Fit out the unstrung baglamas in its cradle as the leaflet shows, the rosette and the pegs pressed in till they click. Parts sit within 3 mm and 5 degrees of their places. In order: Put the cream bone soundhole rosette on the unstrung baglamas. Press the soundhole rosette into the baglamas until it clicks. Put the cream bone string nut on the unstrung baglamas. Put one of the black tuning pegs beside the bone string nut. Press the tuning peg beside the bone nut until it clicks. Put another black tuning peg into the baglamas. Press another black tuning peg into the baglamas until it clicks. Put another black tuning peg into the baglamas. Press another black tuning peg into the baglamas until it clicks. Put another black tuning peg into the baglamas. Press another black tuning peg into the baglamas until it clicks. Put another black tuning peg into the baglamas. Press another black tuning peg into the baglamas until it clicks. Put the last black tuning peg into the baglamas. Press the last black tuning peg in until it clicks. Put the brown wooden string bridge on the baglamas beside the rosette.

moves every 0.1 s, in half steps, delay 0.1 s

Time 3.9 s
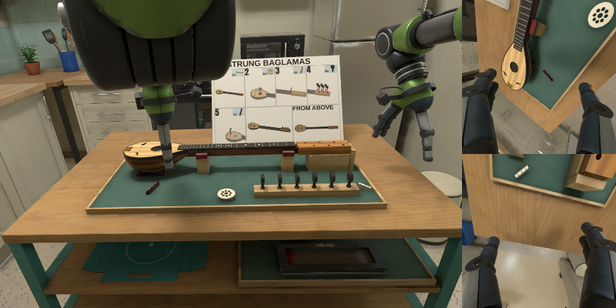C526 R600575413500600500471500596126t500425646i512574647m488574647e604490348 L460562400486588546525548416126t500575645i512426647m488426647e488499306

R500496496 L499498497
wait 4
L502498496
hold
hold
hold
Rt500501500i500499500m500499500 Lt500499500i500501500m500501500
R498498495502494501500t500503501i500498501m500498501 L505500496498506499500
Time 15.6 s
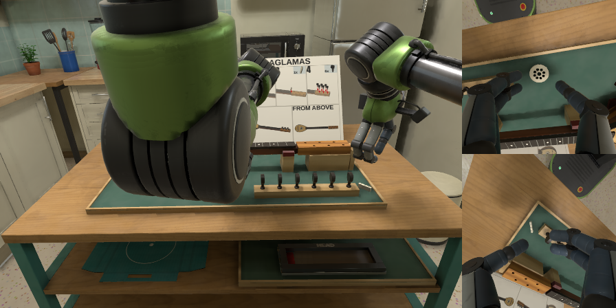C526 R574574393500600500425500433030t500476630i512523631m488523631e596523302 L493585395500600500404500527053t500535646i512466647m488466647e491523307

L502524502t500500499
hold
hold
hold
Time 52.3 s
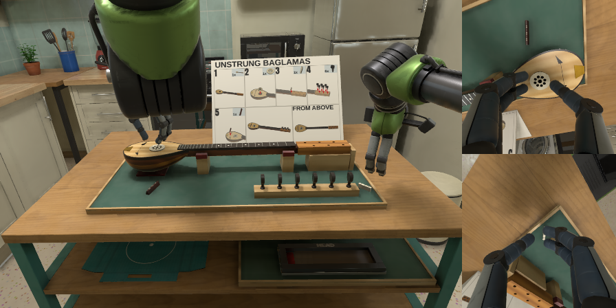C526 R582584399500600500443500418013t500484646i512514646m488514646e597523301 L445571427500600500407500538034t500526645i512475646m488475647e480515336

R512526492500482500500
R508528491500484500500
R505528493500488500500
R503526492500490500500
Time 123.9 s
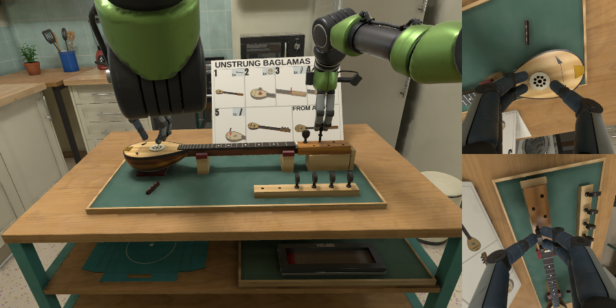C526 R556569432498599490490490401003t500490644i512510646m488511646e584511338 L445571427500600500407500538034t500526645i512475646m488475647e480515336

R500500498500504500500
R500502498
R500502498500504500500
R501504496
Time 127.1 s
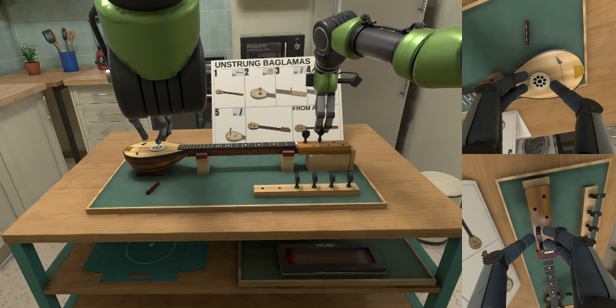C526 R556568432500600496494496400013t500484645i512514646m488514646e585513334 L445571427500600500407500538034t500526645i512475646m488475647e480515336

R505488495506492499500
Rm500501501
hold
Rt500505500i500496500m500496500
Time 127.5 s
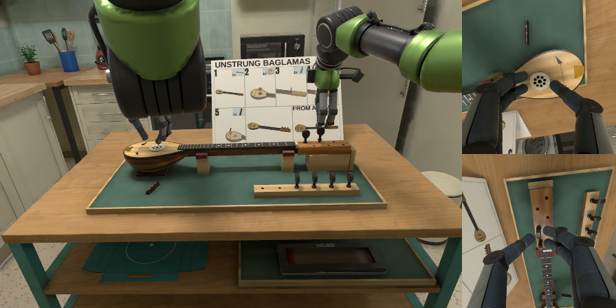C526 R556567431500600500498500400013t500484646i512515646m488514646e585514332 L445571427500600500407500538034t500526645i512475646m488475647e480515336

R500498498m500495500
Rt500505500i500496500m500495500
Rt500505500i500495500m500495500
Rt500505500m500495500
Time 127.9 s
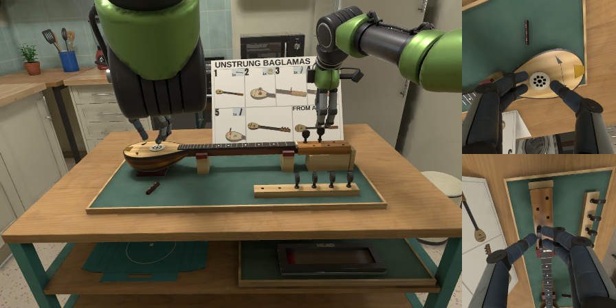C526 R556567432500600500499500400005t500489646i512511646m488511647e585514332 L445571427500600500407500538034t500526645i512475646m488475647e480515336

Rt500505500i500495500m500495500
Ri500495500m500496500
Rt500507497i500495498m500495498
Rt500516491i500488494m500487494
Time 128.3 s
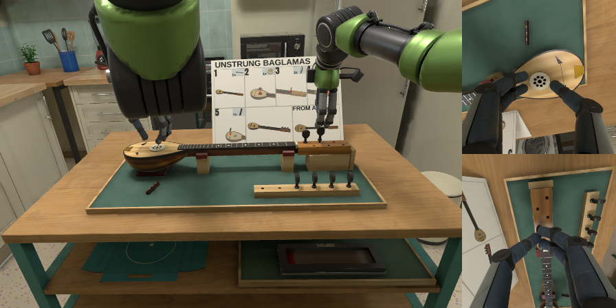C526 R556566431500600500499500400000t500494646i512506647m488506647e585514332 L445571427500600500407500538034t500526645i512475646m488475647e480515336

Rt500521487i500484492m500483491
Rt500525483i500480489m500479488
hold
Rt500522486
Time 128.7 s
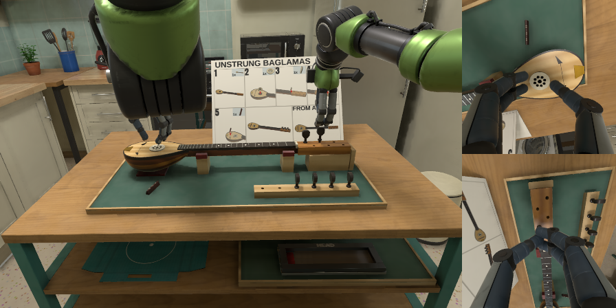C526 R556566432500600500499500400000t500500642i512502645m488502645e585514332 L445571427500600500407500538034t500526645i512475646m488475647e480515336

Rt500520487m500482490
R502500498
R502504498
R500510500
R500514500
R500516500
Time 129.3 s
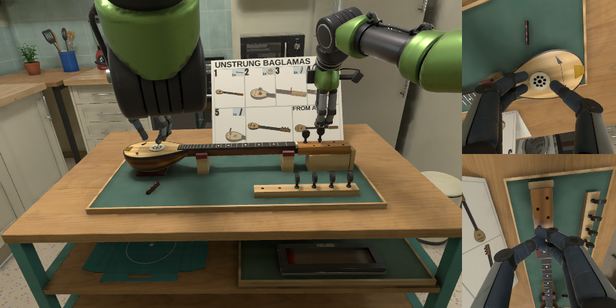C526 R556567432500600500499500400000t500502642i512501644m488501645e585514332 L445571427500600500407500538034t500526645i512475646m488475647e480515336

R502518498
R503518496
R503516496
R503512496
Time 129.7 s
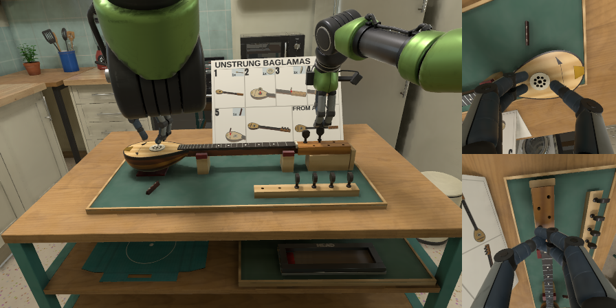C526 R556568432500600500499500400000t500502642i512501644m488500644e585514333 L445571427500600500407500538034t500526645i512475646m488475647e480514336

R503512496
hold
R503514494
hold
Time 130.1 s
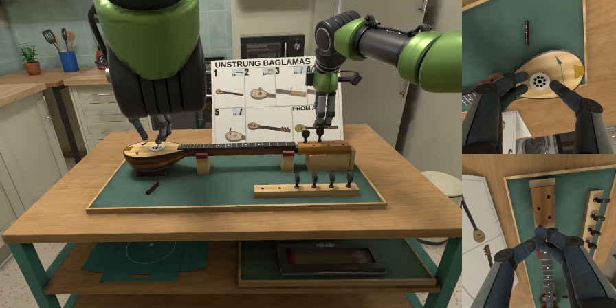C526 R556568432500600500499500400000t500502642i512501644m488500644e585514333 L445571427500600500407500538034t500526645i512475646m488475647e480514336

R503512494
hold
hold
R503514494
hold
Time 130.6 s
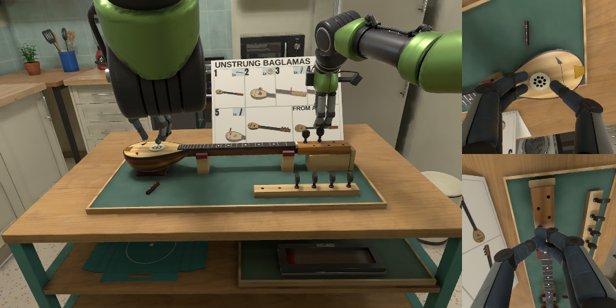C526 R556568432500600500499500400000t500502642i512501644m488500644e585514333 L445571427500600500407500538034t500526645i512475646m488475647e480514336

hold
R503512496
hold
hold
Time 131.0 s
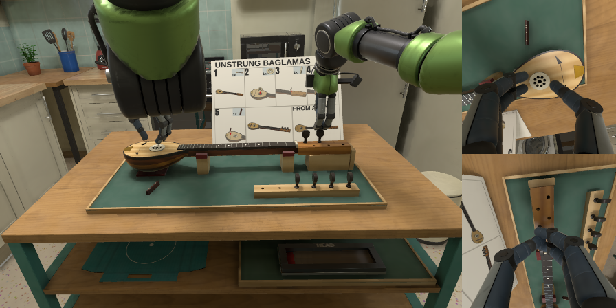C526 R556569432500600500499500400000t500502642i512501644m488500644e585514333 L445571427500600500407500538034t500526645i512475646m488475647e480515336

R500498498
R501494496
R503486496
R503478496t500519487i500484491m500483490
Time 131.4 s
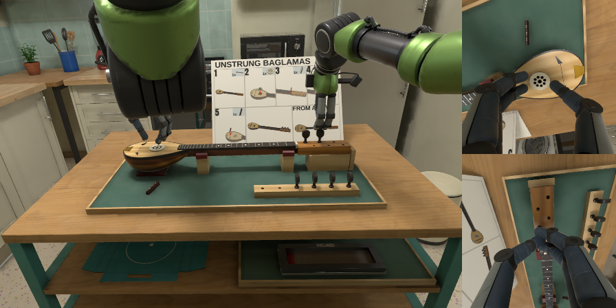C526 R556569432500600500499500400000t500502642i512501644m488500644e585514332 L445571427500600500407500538034t500526645i512475646m488475647e480515336

R503478496t500511492i500491494m500490494
R503482496t500495500i500504500m500504500
Rt500483504i500513502m500514502
R502494498t500483504i500513502m500514502
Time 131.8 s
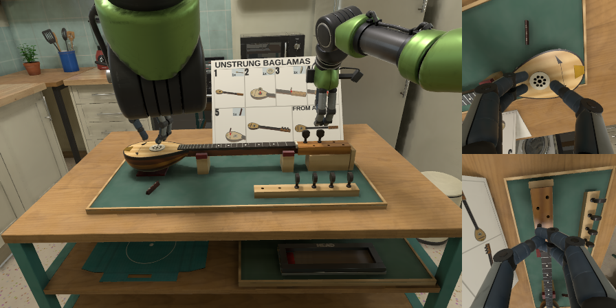C526 R556566432500600500499500400000t500499641i512504644m488503645e585514332 L445571427500600500407500538034t500526645i512475646m488475647e480515336

hold
Ri500505501
hold
hold
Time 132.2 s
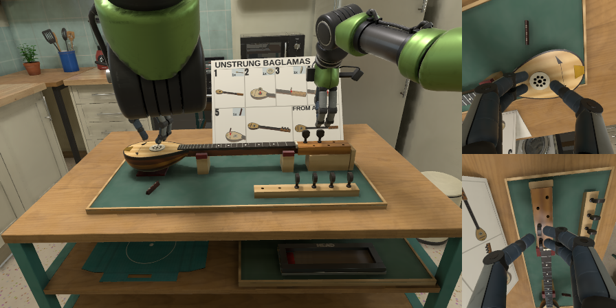C526 R556566432500600500499500400014t500484645i512515646m488515647e585514332 L445571427500600500407500538034t500526645i512475646m488475647e480515336

R498498489500506500500
R495498481500514500500
R492498476500520502500
R493498474500522502500
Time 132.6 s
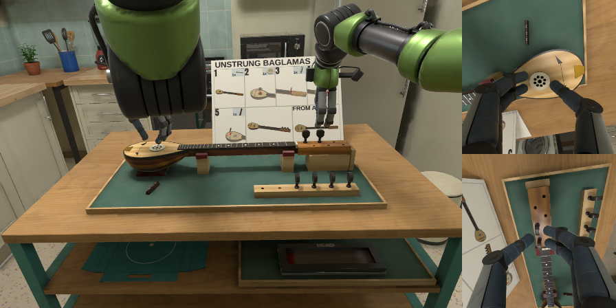C526 R555566430500600500494500400015t500483645i512515646m488516647e585514332 L445571427500600500407500538034t500526645i512475646m488475647e480515336

R491498474500524502500
R489498472498524500500
R487498471498526500500
R487498471498528500500
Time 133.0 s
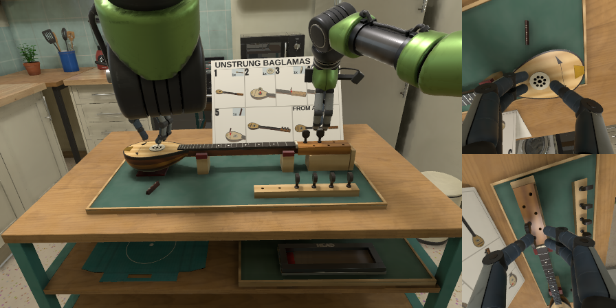C526 R553565426499600499480499402015t500483645i512515646m488516647e584515329 L445571427500600500407500538034t500526645i512475646m488475647e480515336

R485500469500530500500
R486500467500532500500
R486500465498534502500
R486502465498536502500
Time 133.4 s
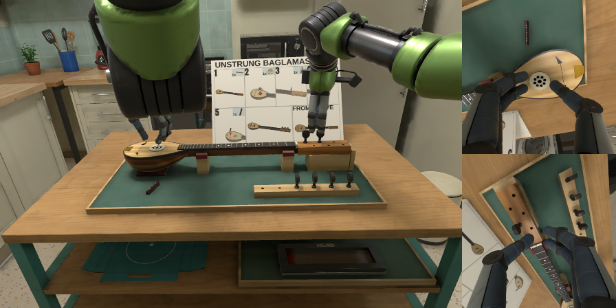C526 R551566421499600499463499407015t500483645i512515646m488516647e583516328 L445571427500600500407500538034t500526645i512475646m488475647e480515336

R488504467498536502500
R485508469498538500500
R485510469498538500500
R481512468498540500500
